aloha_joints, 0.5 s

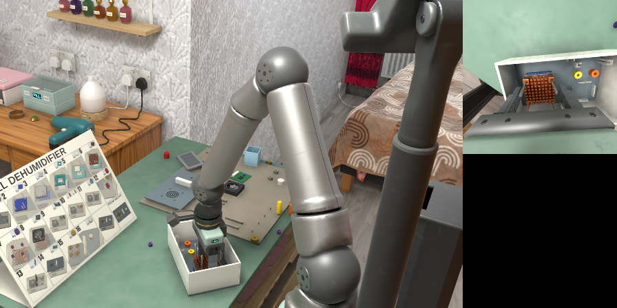R joints 40 30 18 131 -27 22 -47, 381 -153 54, -1 -1 -100, 74 -67 0, 74. Torso joints 479. Base. Camera -114 744 921, 39 -79 -47, -88 -46 5
[0.690, 0.530, 0.310, 2.290, -0.464, 0.381, -0.822, 0.68, 0.479, 0.000, 0.000, 0.000]

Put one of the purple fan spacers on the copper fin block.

[0.753, 0.491, 0.379, 2.293, -0.459, 0.429, -0.828, 0.60, 0.480, 0.000, 0.000, 0.000]
